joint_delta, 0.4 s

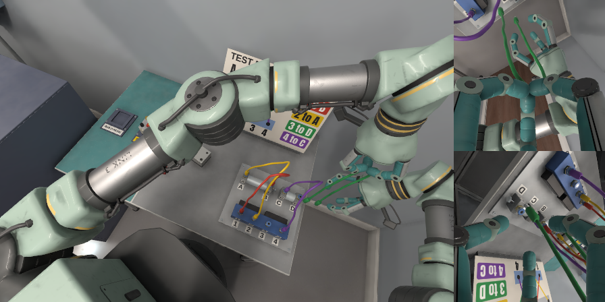R joints 91 24 -94 41 -98 120 34, 600 -187 171, -29 43 -86, -47 72 51, 54, tips 0 -36 146, 30 17 146, -30 17 145. L joints 111 -9 -82 43 -108 107 41, 576 -150 380, 11 -32 -94, 95 32 0, 1, tips 0 8 134, 8 -4 129, -6 -6 134. Torso joints 383. Base. Camera 223 -6 765, 41 25 -88, 65 -76 9

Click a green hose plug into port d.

R458507533575506427592502t500500501i501501501m499501501 L500499500499500500500499t500492494i498501499m509508493 B500500500
